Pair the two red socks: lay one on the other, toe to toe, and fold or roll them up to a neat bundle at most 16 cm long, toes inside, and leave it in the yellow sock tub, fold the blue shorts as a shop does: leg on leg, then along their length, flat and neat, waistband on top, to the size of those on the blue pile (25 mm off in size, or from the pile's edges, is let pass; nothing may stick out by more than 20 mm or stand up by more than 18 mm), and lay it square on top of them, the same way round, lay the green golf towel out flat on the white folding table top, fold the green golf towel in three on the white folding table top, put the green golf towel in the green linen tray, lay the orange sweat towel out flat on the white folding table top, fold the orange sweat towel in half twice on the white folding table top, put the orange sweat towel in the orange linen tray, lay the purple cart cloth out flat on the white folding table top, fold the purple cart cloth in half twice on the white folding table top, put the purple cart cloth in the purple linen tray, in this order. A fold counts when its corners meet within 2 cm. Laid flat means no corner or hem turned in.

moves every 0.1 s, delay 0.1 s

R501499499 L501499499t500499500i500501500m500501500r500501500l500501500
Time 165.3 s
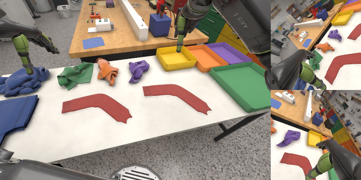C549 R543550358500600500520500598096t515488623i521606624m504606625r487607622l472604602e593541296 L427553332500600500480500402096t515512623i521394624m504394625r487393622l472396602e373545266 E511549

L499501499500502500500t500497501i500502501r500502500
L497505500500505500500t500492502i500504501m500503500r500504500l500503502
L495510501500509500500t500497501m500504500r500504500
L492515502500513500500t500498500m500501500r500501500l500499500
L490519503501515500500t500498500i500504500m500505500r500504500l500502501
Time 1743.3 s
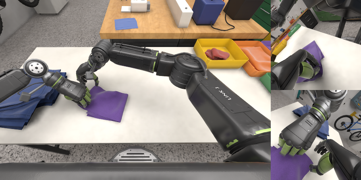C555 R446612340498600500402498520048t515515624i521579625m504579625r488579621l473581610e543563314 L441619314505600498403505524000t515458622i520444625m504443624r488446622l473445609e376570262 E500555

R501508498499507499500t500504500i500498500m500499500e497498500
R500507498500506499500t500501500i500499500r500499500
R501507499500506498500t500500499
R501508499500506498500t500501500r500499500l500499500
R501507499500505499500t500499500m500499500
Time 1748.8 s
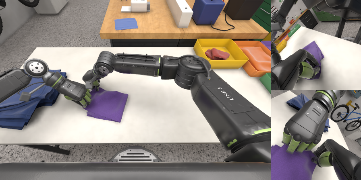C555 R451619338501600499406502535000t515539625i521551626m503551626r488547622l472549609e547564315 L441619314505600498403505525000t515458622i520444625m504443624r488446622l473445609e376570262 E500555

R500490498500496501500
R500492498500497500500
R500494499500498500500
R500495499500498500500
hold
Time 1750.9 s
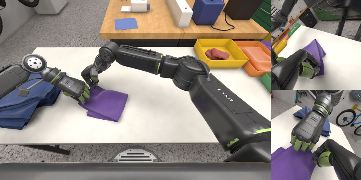C555 R450614337495599485403499523000t515539625i521551626m503551626r488547622l472549609e547566314 L439617318503600499403503525000t515458622i520444625m504443624r488446622l473445609e377570264 E500555

R501499499499500500500 L500505500501500501500
Lm500503499
hold
hold
Lr500501500l500501500
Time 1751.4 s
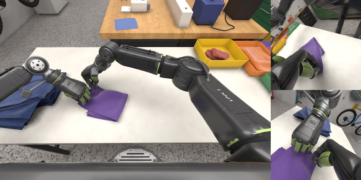C555 R450614337495599484403499523000t515539625i521551626m503551626r488547622l472549609e547567314 L438620319502600500403502525000t515458622i520444625m504443624r488446622l473445609e377571265 E500555

L501499500
L501500500
L501501499500500501500
L502501499
L502500499500500501500
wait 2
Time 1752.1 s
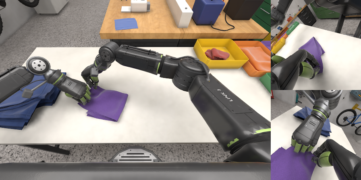C555 R450614337495599484403499523000t515539625i521551626m503551626r488547622l472549609e547567314 L438620319500600500403500525000t515458622i520444625m504443624r488447622l473445609e378571265 E500555

L500499499500500501500t501490496i500507498m501502499
L499499500501500502500t501491497i500506498
L498498500501500503500t501496499i500503499m501500500r500498500l499498500
L496498500501499503500t500505501i500497500m500496501r500493500l500494500
L496498500501499504500t500514502i500489501m499490501r500487500l500490500
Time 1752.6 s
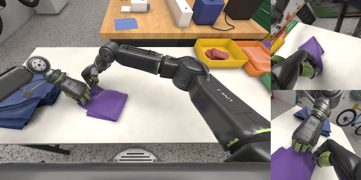C555 R450614337495599484403499523000t515539625i521551626m503551626r488547622l472549609e547567314 L437620319497600501403497525001t515459623i521444625m505442624r488446622l473445609e378571265 E500555

L496498500501500504500t500512502i500492501m499494501r500491500l500494500
L497498500501500504500t500516501i500487500m500489500r500491499l500490500
L498498500500500503500t500505500i500496500m500497500r500496500
L499498500500500502500t500508500i500492500m500492500r500491500l500488500
L499498500501500502500
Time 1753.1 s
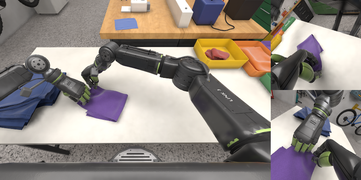C555 R450614337495599484403499523000t515539625i521551626m503551626r488547622l472549609e547567314 L435620320491600502403491524030t515475625i521431625m504431625r488431622l473430609e377570266 E500555

Lm500496500
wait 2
L501499499
Lt500499500i500501500m500501500r500501500l500501500
L501500499499500497500
L500500499498500494500i500502500r500502500l500502500
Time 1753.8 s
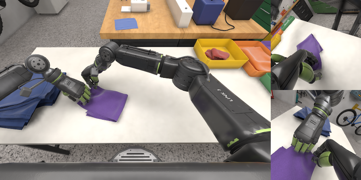C555 R450614337495599484403499523000t515539625i521551626m503551626r488547622l472549609e547567314 L435620320490599502403490524037t515479625i521427626m504427625r488426622l473424609e377570265 E500555

L500501499499500493500m500501500r500501500
L500501499499500493500t500498500r500504500l500504500
L500501499498501493500t500499500m500501500r500501500l500501500
L500501500498501493500m500501500
hold
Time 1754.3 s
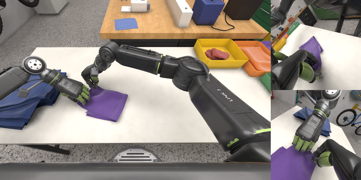C555 R450614337495599484403499523000t515539625i521551626m503551626r488547622l472549609e547567314 L435621320504600499403504525034t515477625i521429626m504428625r488429622l473428609e377571264 E500555

hold
hold
hold
Lt499500500
hold
hold
L501501499t499500499
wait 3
L502500499t499497501i500503500m500503500r500503500l500503500
L503500498t500497500i500503499m500501500r500506500l500506500
L504500498t500491499i500506499m500503500r500506500
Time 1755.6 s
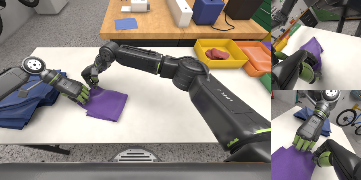C555 R450614337495599484403499523000t515539625i521551626m503551626r488547622l472549609e547567314 L435621320506600498403506525032t515478624i521430626m504430625r488430622l473428609e377571264 E500555

L504500498t501484496i500509498m500504499r500505500l500505500
L504500498t501487497i500507499
L503499499t501488497i500508499m500505499r500503500l500503500
L503499499t501492498i500506499m500504499r500503500l500503500
L504499498t500493498i500506498m500504499r500504500l499503500
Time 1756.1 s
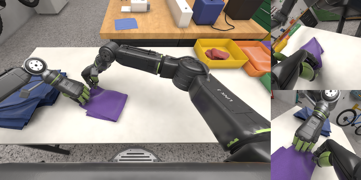C555 R450614337495599484403499523000t515539625i521551626m503551626r488547622l472549609e547567314 L436621319506600498403506525008t516461621i521440624m504436624r488437622l473435609e377571264 E500555

L504500498t500495499i500505499m500504500r500504500l499504500
L503500498t500495499
L503500498m500503500r500502500l500503500
L504501499t500494498i500505499m500503499r500503500l500503500
L504501499m500503499
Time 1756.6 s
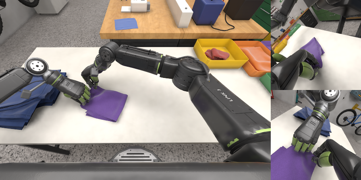C555 R450614337495599484403499523000t515539625i521551626m503551626r488547622l472549609e547567314 L437621319506600498403506525001t516458621i521443624m504440624r488442622l472440609e377572264 E500555

Lt501493498i500505499r500502500l500502500
L501500499m500503500r500502500l500502500
Lt501492497i500505498
Lt501491497i499506498m500504499r500502500l500502500
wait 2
Li500507498r500501500l500501500
Lt501491497
Lm501504499r500501500
Lt501490497r500501500l500501500
Lt501490496i500508497
Lt501489496m500505498r500502500
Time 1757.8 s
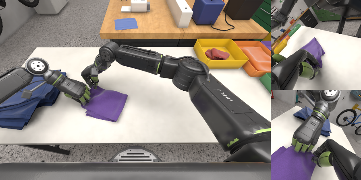C555 R450614337495599484403499523000t515539625i521551626m503551626r488547622l472549609e547567314 L438621319506600498403506525000t516458622i521444624m504443625r488446622l472445610e378572264 E500555

L501499499l500501500
L501498499
L501497498i499508497
L501495498
L502492499500499500500
L502490499
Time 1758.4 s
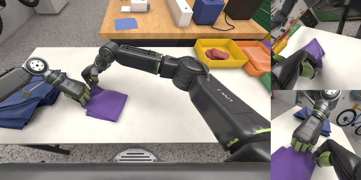C555 R450614337495599484403499523000t515539625i521551626m503551626r488547622l472549609e547567314 L438620318506600498403506525000t517458622i521444625m504443625r488448622l472446610e377572264 E500555

L502490499500499501500i499509497
L502490498
L502490498
L502491499
L502493499500499500500l500501500
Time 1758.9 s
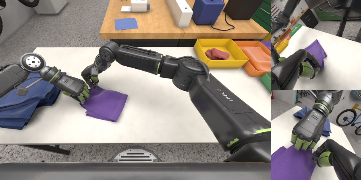C555 R450614337495599484403499523000t515539625i521551626m503551626r488547622l472549609e547567314 L439615318505600498403505523000t517458622i521444625m504444624r488448622l472446610e377570264 E500555

L502494499
hold
L501498499
hold
hold
R503494499 L503494498
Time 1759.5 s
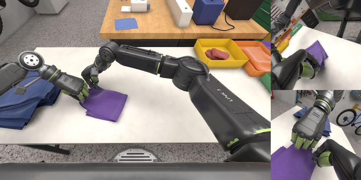C555 R450614337495599484403499523000t515539625i521551626m503551626r488547622l472549609e547567314 L439613318505600498403505523000t516458622i521444625m504444624r488448622l473447610e377570264 E500555

R505489498501499500500e504489503 L505490497
R508485497502499499500e508481505 L507485495501499500500
R509482495503500499500e509482505 L509482494501498500500
R511480495503500499500e511486503 L511480494500498500500
R513479495502499499500e512487502 L513479494500498500500
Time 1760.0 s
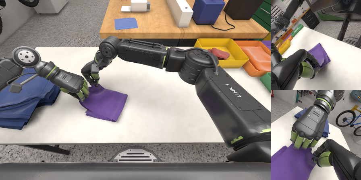C555 R453607336497599487403500523000t515539625i521551626m503551626r488547622l472549609e550560316 L442606316505600499402505521000t516458622i521444625m504444625r488448622l473447610e376568264 E500555

R514480496502499499500 L514480494
R513481495502499500500 L514481493
R513481495503499500500 L514480493
R514481495503499499500 L515479493
R515481495502499499500 L517480493
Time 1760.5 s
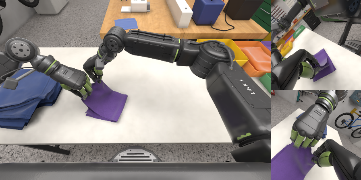C555 R460597334498600492402499521000t515539625i521551626m503551626r488547622l472549609e558554317 L449597313505600499402505520000t516458622i521444625m504444625r488448622l473447610e377566267 E500555

R515482495502499499500 L517481493
R515483495 L518481493
R516485495502500500500 L518482493
R517486495502500500500 L518485493
R518488494 L519487493
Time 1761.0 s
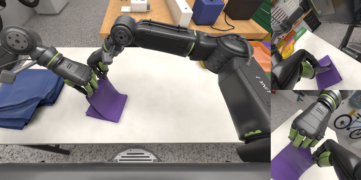C555 R468589332499600496402499520000t515539625i521551626m503551626r488547622l472549609e566549317 L459587310505600499402505520000t516458622i521444625m504444625r488448622l473447610e380566273 E500555

R518489493501499499500 L520488492
R519490493502500499500 L521489492
R520491493 L522490491
R522491492501500500500 L523491491
R523492492 L523491491500500501500
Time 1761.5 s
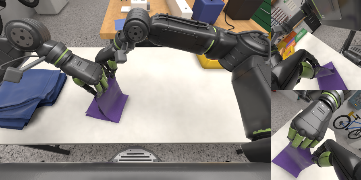C555 R478584329499600498402500520000t515539625i521551626m503551626r488547622l472549609e575547315 L470581306505600499402505520000t516458622i521444625m504444625r488448622l473447610e385566282 E500555

R522493492501500499500 L524492491
R522495492501500499500 L524495492
R522497493 L523497493501500501500e515496518
R523500494 L524499493
R524501494 L525502493500500501500
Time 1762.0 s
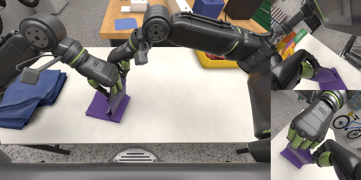C555 R491581325500600500402500520000t515539625i521551626m503551626r488547622l472549609e589546311 L483578302503600500402503520000t516458622i521444625m504444625r488448622l473447610e395564294 E500555

R524503495 L525504493500500502500
R524506495 L524507494501500502500
R523507495 L522508495
R520508495 L519510495
R515510496 L515511495
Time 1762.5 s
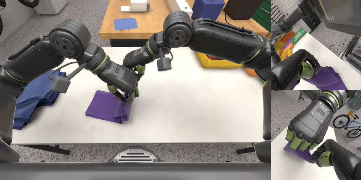C555 R502584323500600500402500520000t515539625i521551626m503551626r488547622l472549609e598548306 L494582300500600500402500520000t516458622i521444625m504444625r488448622l473447610e403565301 E500555

R511510497 L512511496500500500500
R508508498 L508509497
R505506498 L505507498
R503503498
L500500499
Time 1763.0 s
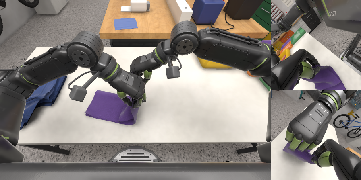C555 R507588322500600500402500520000t515539625i521551626m503551626r488547622l472549609e603552302 L499588299500600500402500520000t516458622i521444625m504444625r488448622l473447610e408569303 E500555

hold
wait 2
R499499500
R498499500 L499499499
hold
hold
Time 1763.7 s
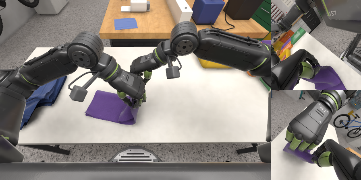C555 R507588322500600500402500520000t515539625i521551626m503551626r488547622l472549609e603552302 L499588299500600500402500520000t516458622i521444625m504444625r488448622l473447610e408569303 E500555

hold
R500496499e500495500 L499496499
R500493499 L499493499
R499490500501499500500 L498490499
R498488499 L497488499500500499500
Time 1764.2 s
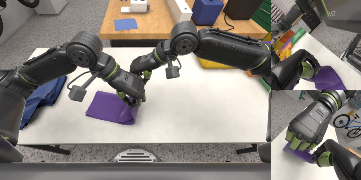C555 R507588322500600500402500520000t515539625i521551626m503551626r488547622l472549609e603551302 L499587299500600500402500520000t516458622i521444625m504444625r488448622l473447610e407569303 E500555

R497485499 L497485500
R496485499 L496485500500500499500
R496486499 L496485500500500498500
R496486499 L495485500
R495486500 L495485500499500499500
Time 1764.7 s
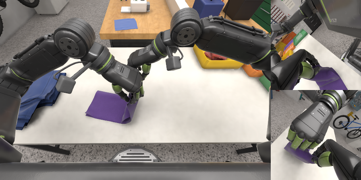C555 R505581322500600500402500519000t515539625i521551626m503551626r488547622l472549609e601548304 L497579299503600500402503520000t516458622i521444625m504444625r488448622l473447610e406565303 E500555

R494487500 L494486500499500499500
R493488500 L493486501500500498500
R493488500 L492487501
R493488501 L492488500500499499500
R494491501 L494490500500500499500
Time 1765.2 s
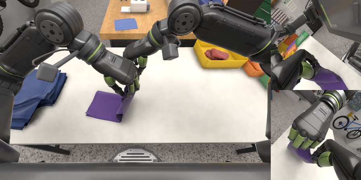C555 R502574323500600500402500519000t515539625i521551626m503551626r488547622l472549609e598544306 L493572300505600499402505520000t516458622i521444625m504444625r488448622l473447610e404562302 E500555

R496494500 L496492500500500499500
R497495499 L497495500
hold
hold
hold
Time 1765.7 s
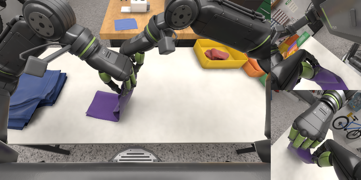C555 R500571323500600500402500519000t515539625i521551626m503551626r488547622l472549609e595542307 L492570301507600499402507519000t516458622i521444625m504444625r488448622l473447610e402561301 E500555

hold
hold
R501500499 L501499498
hold
hold
hold
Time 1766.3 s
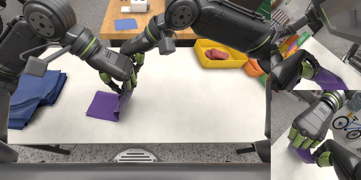C555 R500572323500600500402500519000t515539625i521551626m503551626r488547622l472549609e596543307 L492570300506600499402506519000t516458622i521444625m504444625r488448622l473447610e402561301 E500555

R502501499 L502501499
R504504498 L504504499
R506507498 L506507498500500501500
R507509498 L508510497
R507511498500501500500 L508512498500500501500
R506512498 L508512498500500502500
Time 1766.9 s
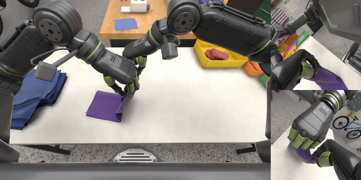C555 R502576323500600500402500519000t515539625i521551626m503551626r488547622l472549609e599545306 L495574300505600499402506519000t516458622i521444625m504444625r488448622l473447610e404563302 E500555

R506512498e509505495 L508512498
R507512498e508504495 L507513498500500501500
R506512498 L506513497501500502500
R505512498 L506513497
R504511498 L505512498500500501500r500501500
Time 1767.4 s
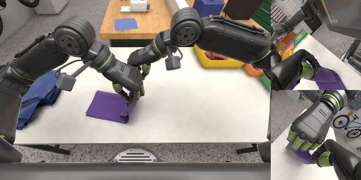C555 R505582322500600500402500520000t515539625i521551626m503551626r488547622l472549609e602547304 L498580299502600499402502520000t516458622i521444625m504444625r488448622l473447610e407565304 E500555

R504510498 L504510498500500501500
R503507499 L503507498
R501504499 L502504499501500501500
L500502499
R500500499
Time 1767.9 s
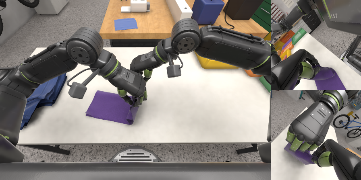C555 R507587322500600500402500520000t515539625i521551626m503551626r488547622l472549609e604550302 L500585299500600500402500520000t516458622i521444625m504444625r488449622l473447610e409568304 E500555

hold
hold
hold
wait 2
R496499500 L497499499
R491500500 L492500500500500499500
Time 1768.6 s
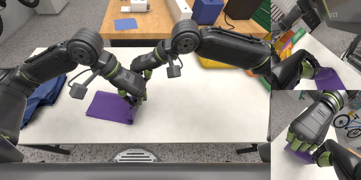C555 R507587322500600500402500520000t515539625i521551626m503551626r488547622l472549609e604550302 L500586299500600500402500520000t516458622i521444625m504444625r488449622l473447610e409568304 E500555

R487501501 L487501501
R484501502 L484501502500500499500
R481502503500500499500 L483501503500500498500
R480502504 L482503503
R480503504 L481504503
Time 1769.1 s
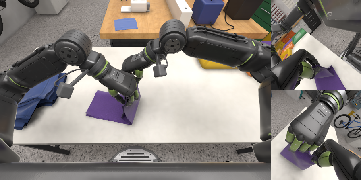C555 R499588323501600500402501520000t515539625i521551626m503551626r488547622l472549609e597551307 L492587300503600500402503520000t516458622i521444625m504444625r488449622l473447610e402569299 E500555

R481503502500500500500 L481504503499500499500
R482504502 L482504503
R482504503500500499500e482498508 L482504504500500499500
R481505503 L482506504
R481506503 L482507503
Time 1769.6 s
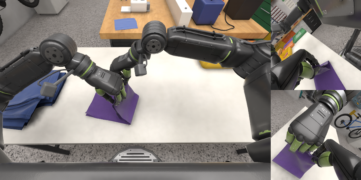C555 R488590326502600500402502520000t515539625i521551626m503551626r488547622l472549609e587550312 L482589303505600499402505520000t516458622i521444625m504444624r488449622l473447610e392570290 E500555

R482507503500500500500 L482507503500500500500
R483507503 L482508503
R483508503 L483509502
R484509502500500499500 L485510502500500500500
R485510502 L486511502
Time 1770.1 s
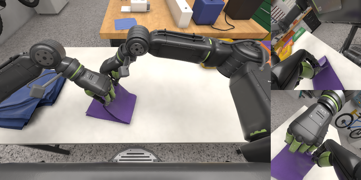C555 R478595328503600499402503519000t515539625i521551626m503551626r488547622l472549609e577552315 L472594305505600499402505520000t516458622i521444625m504444624r488449622l473447610e385571281 E500555

R485511503 L486512502500500500500
R486512502 L487513502
R488513501 L488513502e492497487
R490512501500500499500 L490512501
R492510501 L492511501
